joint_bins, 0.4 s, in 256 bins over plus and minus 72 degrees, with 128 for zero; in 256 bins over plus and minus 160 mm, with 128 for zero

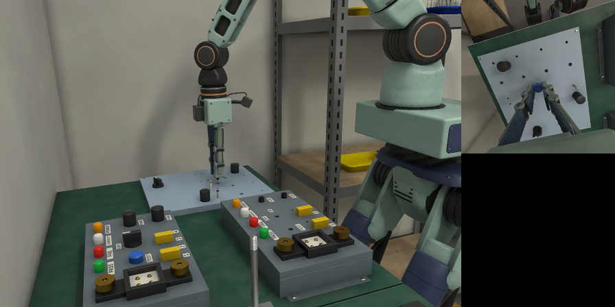R joints 12 39 -16 111 19 33 -40, 446 -192 42, 0 0 -100, 0 100 0, 20. Torso joints 380. Base. Camera 713 704 348, -31 -91 -28, -94 33 -3

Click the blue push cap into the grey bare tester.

113 114 124 136 123 133 142 0 128 128 128 128
